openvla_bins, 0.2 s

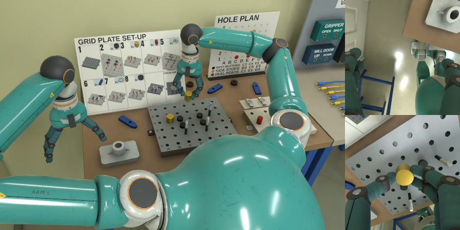R 57 -83 1121, -2 76 65, 98 14 -13, 21, tips 0 -18 145, 12 20 146, -12 20 147. L -262 83 809, -4 76 65, 87 -29 40, 126, tips 0 75 145, 12 -74 147, -12 -74 147. Base. Camera 787, 3 -76 -65

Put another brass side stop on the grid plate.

105 145 139 127 123 122 12 128 128 128 128 128 128 128 128 128 128 128 128 128 128 128 255 128 128 128 128 128 128 128 128 128 128 128 128
